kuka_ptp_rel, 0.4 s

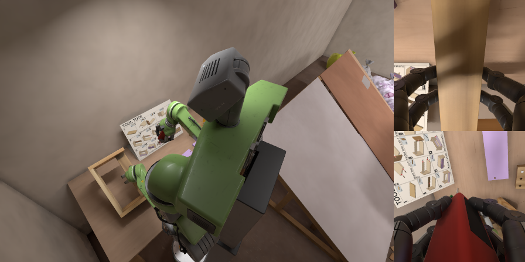R joints -15 -44 79 105 60 -153 -81, 415 -124 373, 42 5 -91, -85 38 -37, 19, tips 21 -16 145, 18 19 146, -18 15 145, -18 -16 145. L joints -16 -41 67 70 21 -71 -72, 513 73 156, 55 -17 -82, 29 96 -1, 48, tips 19 32 146, 18 -32 146, -18 -31 146, -18 32 146. Torso joints 845. Base. Camera -77 367 1158, 33 -59 -74, -85 -52 3

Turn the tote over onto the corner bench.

R: PTP_REL {A1 -0.38, A2 -4.74, A3 -5.33, A4 6.70, A5 -4.21, A6 5.31, A7 -3.69}
R: GRIP(4.6)
L: PTP_REL {A1 3.78, A2 3.87, A3 2.15, A4 -6.31, A5 10.31, A6 -13.25, A7 -8.88}
L: GRIP(33.0)
L: SET_middle({middle_x 1.0, middle_y 0.2, middle_z 0.9})
L: SET_ring({ring_x 0.0, ring_y -1.0, ring_z -0.6})
